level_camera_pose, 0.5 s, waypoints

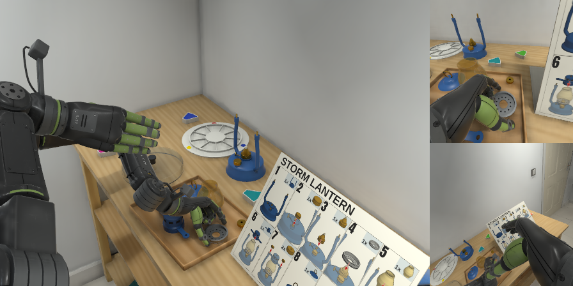R -175 418 745, 26 60 76, 95 -2 -31, 96, tips 15 -12 123, 21 106 124, 4 106 125, -13 107 122, -28 104 102. L -18 849 919, 49 83 -27, -47 0 -88, 54, tips 15 0 124, 15 -94 126, 6 -44 74, -10 -40 66, -21 -39 60. Base. Camera 870, -1 53 85, 100 2 0
R456605436526560576595498469096t500500500i500500500m500500500r500500500l500500500 L496712480549583473453500412054t500500500i500500500m500500500r500500500l500500500 B500500500

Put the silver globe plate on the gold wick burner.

L496712480550583473453500412040t500490500i500508500m500500501l500499500
